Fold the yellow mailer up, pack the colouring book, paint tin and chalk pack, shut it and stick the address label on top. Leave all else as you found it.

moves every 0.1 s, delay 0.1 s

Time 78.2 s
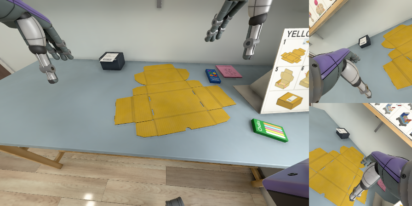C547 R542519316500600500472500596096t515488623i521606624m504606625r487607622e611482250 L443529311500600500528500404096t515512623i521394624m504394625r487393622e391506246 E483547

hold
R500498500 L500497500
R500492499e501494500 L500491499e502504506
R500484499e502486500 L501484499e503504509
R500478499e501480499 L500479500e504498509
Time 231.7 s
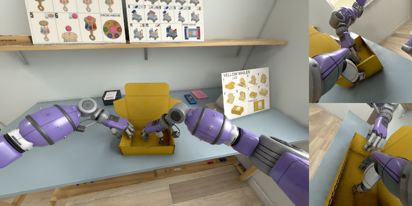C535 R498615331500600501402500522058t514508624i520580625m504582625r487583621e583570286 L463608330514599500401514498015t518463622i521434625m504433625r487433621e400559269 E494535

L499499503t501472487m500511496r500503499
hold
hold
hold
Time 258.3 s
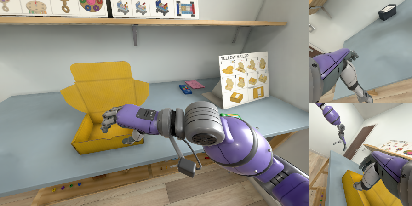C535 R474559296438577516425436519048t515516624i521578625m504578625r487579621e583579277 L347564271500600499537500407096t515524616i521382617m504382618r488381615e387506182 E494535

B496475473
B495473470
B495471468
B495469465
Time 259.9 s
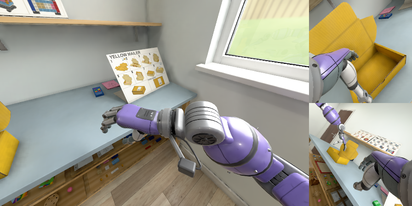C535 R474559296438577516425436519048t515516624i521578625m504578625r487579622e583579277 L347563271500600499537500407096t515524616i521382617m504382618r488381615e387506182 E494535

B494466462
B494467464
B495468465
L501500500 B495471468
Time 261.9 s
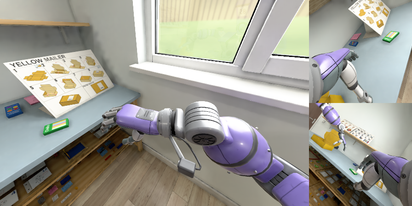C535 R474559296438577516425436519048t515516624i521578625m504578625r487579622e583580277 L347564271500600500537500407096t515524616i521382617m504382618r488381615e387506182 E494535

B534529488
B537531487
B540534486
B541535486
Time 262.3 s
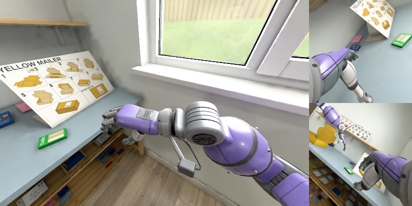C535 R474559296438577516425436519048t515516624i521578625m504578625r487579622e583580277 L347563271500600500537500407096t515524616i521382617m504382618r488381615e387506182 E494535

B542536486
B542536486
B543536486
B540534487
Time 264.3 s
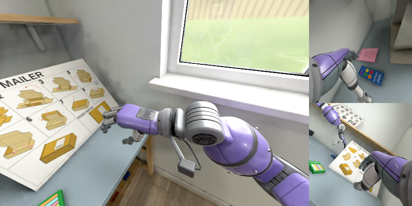C535 R474559296438577516425436519048t515516624i521578625m504578625r487579622e583579277 L347564271500600500537500407096t515524616i521382617m504382618r488381615e387506182 E495535

E586493
E613491
E628490
E628490
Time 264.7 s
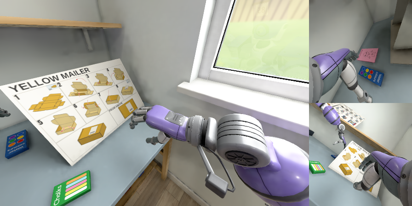C534 R496559301446577534435436541048t515516624i521578625m504578625r487579622e594580249 L367564316500600500507500400096t515524616i521382617m504382618r488381615e378507219 E512534

E613492
E583494
E548496
hold
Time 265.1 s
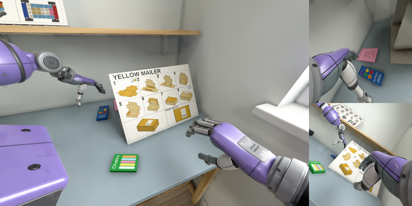C532 R532560293469577556463436567048t515516624i521578625m504578625r487579622e592581200 L426565369500600500458500409096t515524616i521382617m504382618r488381615e389507279 E541532

hold
hold
hold
hold
hold
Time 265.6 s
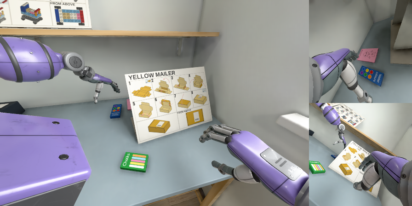C531 R537560291474577558468436570048t515516624i521578625m504578625r487579622e590581193 L438565374500600500451500413096t515524616i521382617m504382618r488381615e393508287 E546531

L505505510501507501500
L511510520501514501500
L513513525501517501500
L513512524501517502500
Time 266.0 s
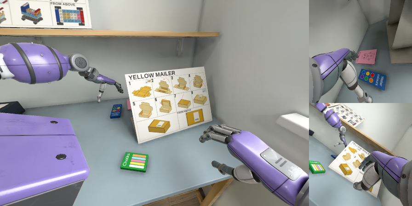C531 R537560291474577558468436570048t515516624i521578625m504578625r487579622e590581193 L440568380499600501439500420096t515524616i521382617m504382618r488381615e394512293 E546531

L514511524501517502500
L515511523502516501500
L518512523502516501500
L523511524501517501500
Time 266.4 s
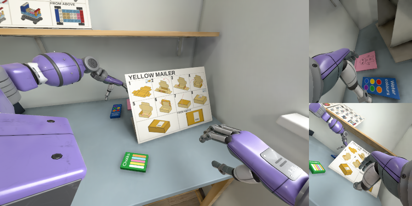C531 R537560291474577558468436570048t515516624i521578625m504578625r487579621e590581193 L447573390498600504421500439096t515524616i521382617m504382618r488381615e400523306 E546531

L528512524501517501500
L531512524501517500500
L532511524501517500500
L531510521501515500500
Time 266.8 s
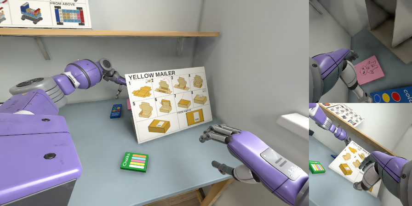C531 R537560291474577558468436570048t515516624i521578625m504578625r487579622e590581193 L459578401499600505408501461096t515524616i521382617m504382618r488381615e415535320 E546531

L520507512501509500500
L506502504501503501500
hold
hold
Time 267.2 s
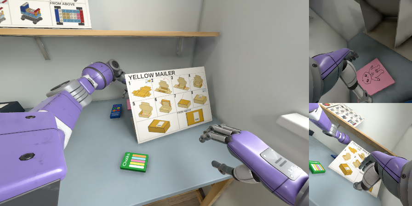C531 R537560291474577558468436570048t515516624i521578625m504578625r487579622e590581194 L466580405499600506404501473096t515524616i521382617m504382618r488381615e430541328 E546531

L499516500500500500500
L498530500500501500500t500499501i500503502m500503502r500503502
L499529500t500497502i500502501m500501500
L500521500t500492504i500505502m500502501r500506503
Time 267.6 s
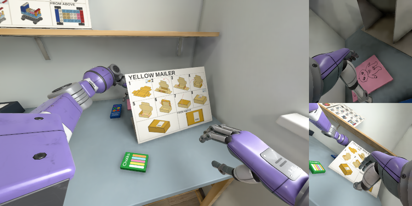C531 R537560291474577558468436570048t515516624i521578625m504578625r487579622e590581193 L465588405499600506404501474096t515523616i521384618m504384619r488382616e429543328 E546531

L500513500t500497503i500504503m500504503
L500508500t500498501
L500504500
Lt500499500i500501500
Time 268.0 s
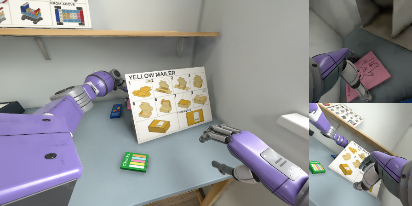C531 R537560291474577558468436570048t515516624i521578625m504578625r487579622e590581193 L466593405499600506404501474096t515518620i521388621m504387622r488387618e430545328 E546531

hold
Lt500501500i500504502m500504502r500502501
Lt500496502m500505502r500504502
Lt500491503i500505502m500504501
Lt500479505i500510503m500508502
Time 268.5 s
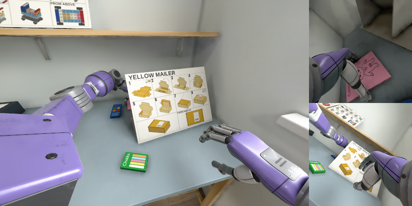C531 R537560291474577558468436570048t515516624i521578625m504578625r487579622e590581194 L466593406500600506404501474096t515518620i521391623m504388623r488389619e430545328 E546531

Lt501472504i500514503m500511502r500504502
Lt501473504i500513503
Li499515503r500503501
Li499516503r500505501
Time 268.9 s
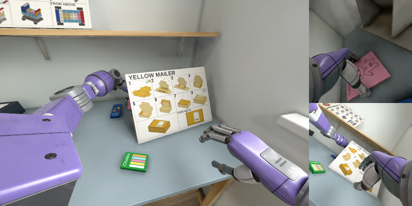C531 R537560291474577558468436570048t515516624i521578625m504578625r487579622e590581194 L465593406499600506404501473096t515509623i521394623m504393624r488393621e430545328 E546531

L500503500
hold
L500502500
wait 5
L500502500
hold
hold
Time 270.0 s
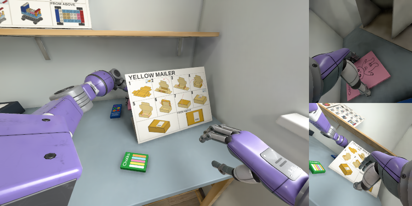C531 R537560291474577558468436570048t515516624i521578625m504578625r487579622e590581194 L465593405499600506404500474096t515509623i521394623m504394624r488394621e430545328 E546531

L500501500i499517504r500505501
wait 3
L500500500
L500499500
L500498500
L500497500
L500496500
L500496500
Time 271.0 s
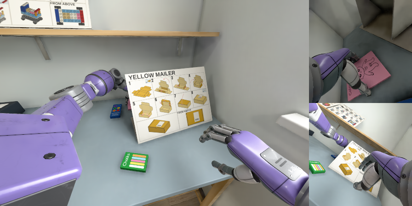C531 R537560291474577558468436570048t515516624i521578625m504578625r487579621e590581193 L465592405499600506404501474096t516509623i521394624m504394624r487395621e430545328 E546531

L500496500t499477502r501505501
L500493500
L500490500
L500493500
